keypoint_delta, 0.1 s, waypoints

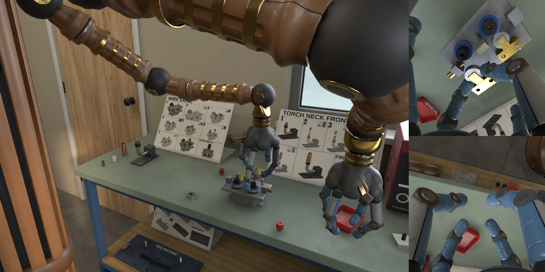R 363 478 603, 0 100 0, -48 0 88, 50, tips 0 -35 179, 35 0 179, 0 35 178, -35 0 179. L 192 483 907, 1 100 2, -87 0 49, 20, tips 0 20 178, 116 0 177, 1 -20 178, -116 0 177. Base. Camera 606, 0 35 94, 100 1 0

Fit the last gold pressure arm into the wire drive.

R500500500496499504502500497t500500500i500500500m500501500r500500500 L496507497516500501492499515t500477485i501500499m500534476r500500500 B500500500
